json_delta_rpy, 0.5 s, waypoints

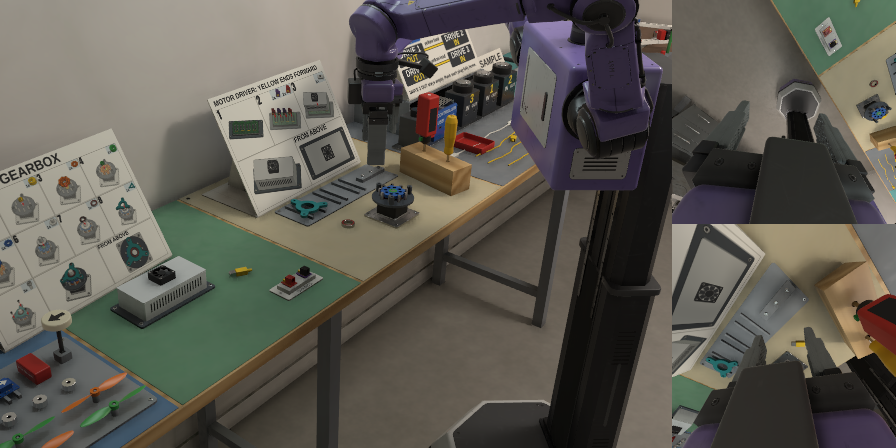R 398 -396 148, 0 1 -100, -98 -21 0, 56. L 480 251 374, 0 0 -100, 0 -100 0, 94. Base. Camera 607 1484 895, -5 -88 -48, -100 4 2

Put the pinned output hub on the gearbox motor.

{"right": {"position": {"x": 18.6, "y": -220.5, "z": -0.8}, "rotation": {"roll": -0.3, "pitch": -0.1, "yaw": -36.2}}, "left": {"position": {"x": 0.5, "y": 0.3, "z": -0.3}}}
